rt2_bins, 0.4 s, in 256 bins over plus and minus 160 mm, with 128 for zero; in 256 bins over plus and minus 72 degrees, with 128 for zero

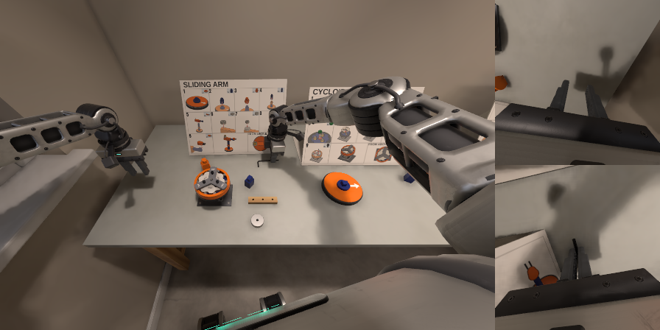R 562 -245 14, 0 0 -100, -98 19 0, 5. L 550 250 92, 0 0 -100, 15 99 0, 32. Base. Head -14 49. Camera 116 -19 529, 64 -16 -75, -25 -97 0

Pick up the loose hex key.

0 128 129 134 130 128 128 255 126 123 132 126 128 127 180 128 128 128 128 128
